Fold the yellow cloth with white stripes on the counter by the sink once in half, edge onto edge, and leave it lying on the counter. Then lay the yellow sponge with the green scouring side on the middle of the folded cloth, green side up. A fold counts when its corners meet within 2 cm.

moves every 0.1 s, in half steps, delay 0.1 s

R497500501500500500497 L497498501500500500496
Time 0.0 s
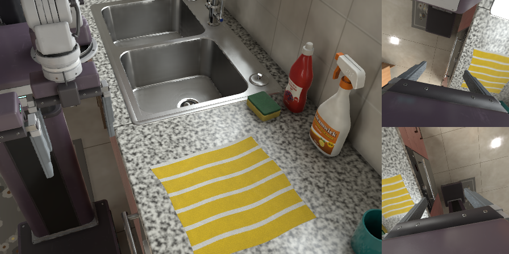C545 R429621337500600500406500466110e379533371 L447634374502599490593502537110e432518420

R506504510500494500500 L513502505500506500500
R517510523499486497492 L537508512501516498490
R529516537497478496500 L563512519501524498500
R538520547498470495495 L583514524501530498494
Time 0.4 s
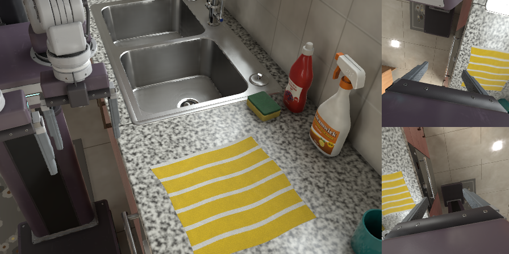C545 R433623342501600499410500457102e381534373 L455636376501599490596502527100e435518418

R542522551498466495500 L592518529504534497500
R544524552498466495494 L593520534505538496494
R543526554498466495500 L591520538503538495500
R540528555498466495495 L589520541503536495494
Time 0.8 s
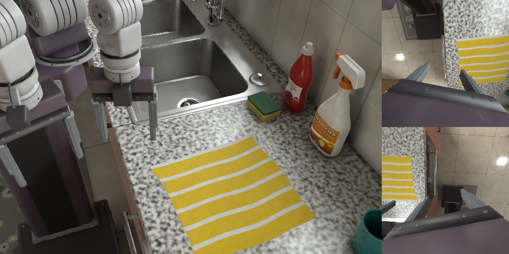C545 R443628353504600498424502435091e386536377 L475640383498600491600502500088e447521413

R540528555498466495500 L587522545503536495500
R542528556499464493495 L585524548504538493495
R542530556499464493500 L585524553504538493500
R540530555498464495494 L583524556505538496494
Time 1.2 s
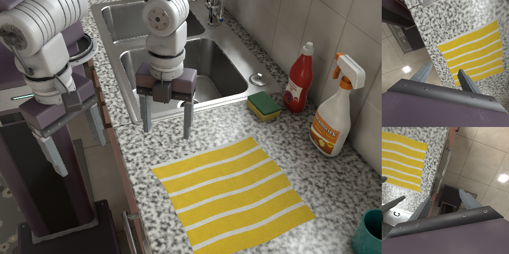C545 R453635365509600499444504417081e391539382 L494645393498600493596500473077e460526414

R539532557498466495500 L579526559505538496500
R539534557499466493495 L579528560503536495494
R538534556499464493500 L576530561503536495500
R537536553498464495495 L573532562505538496494
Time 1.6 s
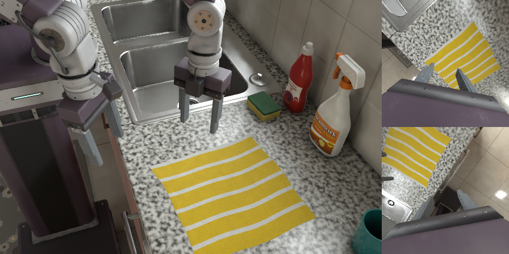C545 R462643377512599500468504405070e397545386 L511651405498600495585499447065e473533418

R534538549498466495500 L570534560505538496500
R533540548499466493495 L567538556503536495496
R531544547499466493500 L559540550503532495500
R530548544498464492494 L547536543505526496496
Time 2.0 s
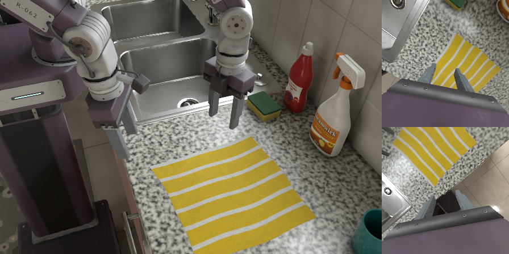C545 R470652388515599503494504400060e403553391 L525660417498600497568499427055e484543423

R530552544498464492500 L539534536504524497500
R528556543498464495495 L539536533502524497497
R528558541498464495500 L537538532502524497500
R526560540499464493496 L534540533502524497497
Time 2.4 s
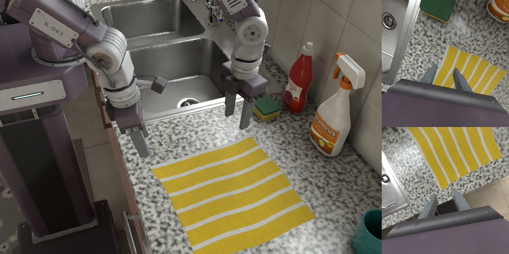C545 R476664397518598506521502402049e409564394 L534668425499600499554500416048e491553426

R522556535499466493500 L531538531502522497500
R517548528498472495500 L526534524502518497500
R510532519500482496500 L516522516502512497500
R502514508
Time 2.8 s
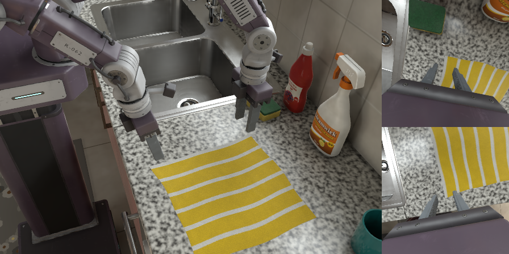C545 R481674404519598509541500409045e412575397 L540675430500600500542500409045e495561429

hold
hold
R497498498498500499500 L498498499
R498498499
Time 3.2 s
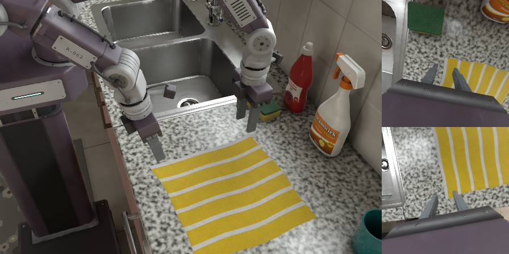C545 R481675404520598509542500409045e412575397 L540675430500600500542500409045e495561429

R499502502500500500500 L498502499
R500518500 L498518499
R501532498 L498532499
R501538498 L500540500
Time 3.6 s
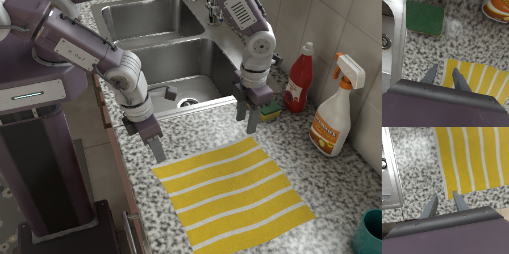C545 R481678404520598509542500409045e413579397 L540679430500600500542500409045e496564429

R500538500 L501538498
R500534500 L498532499
R498530499 L498528499
R496526500 L498526499
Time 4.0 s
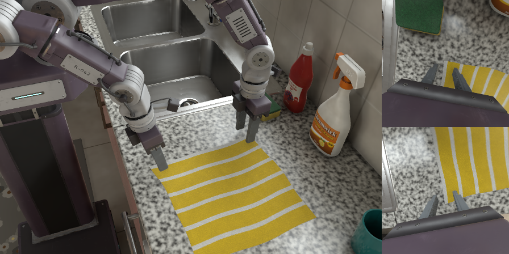C545 R482686404520598509542500409045e413587397 L541687430500600500542500409045e499570429

R496522500 L496522500
R497512501
L496506500
hold
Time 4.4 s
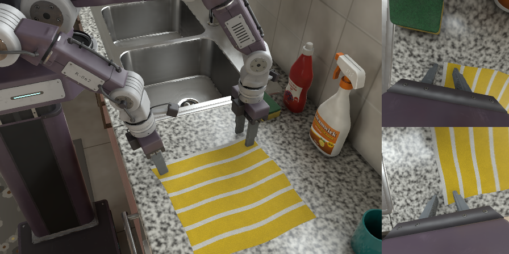C545 R482689404520598508542499409045e413590397 L541689430501600500542499409045e499572429

hold
R496502500502500501489 L498504499501500503489
R496502500502500501478 L498502499501500503478
hold
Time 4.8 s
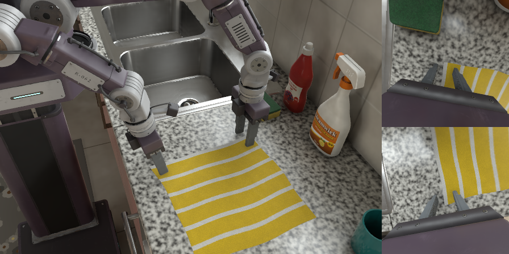C545 R482689404520598509542499409030e413589397 L541689430500600499542499409027e499572429

R496502500500500500482 L496504500502500501485
hold
R495502502502500501494 L495502502502500501494
R496502500502500501494 L495504502500500500494
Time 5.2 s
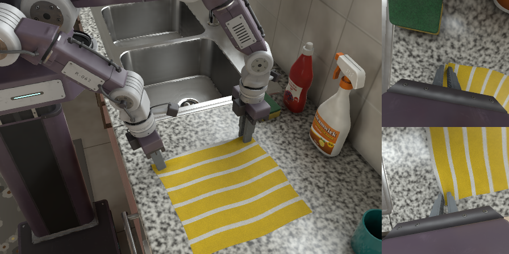C545 R482689404521597509542499409007e413589397 L541689430500600500542500409007e499572429

hold
hold
L496502500
hold
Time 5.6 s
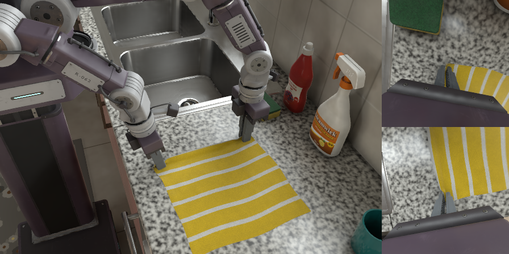C545 R482689404521597509541500409007e413589397 L541689430501600499542499409007e499572429

hold
hold
hold
R494480499 L498480499
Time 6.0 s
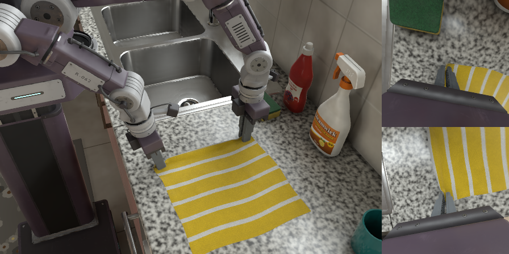C545 R482689404521597509541500409007e413589397 L541689430501600500542499409007e499572429

R495456497 L497454496
R497430496 L498428495
R496414495 L497410496
R495400497 L497396498
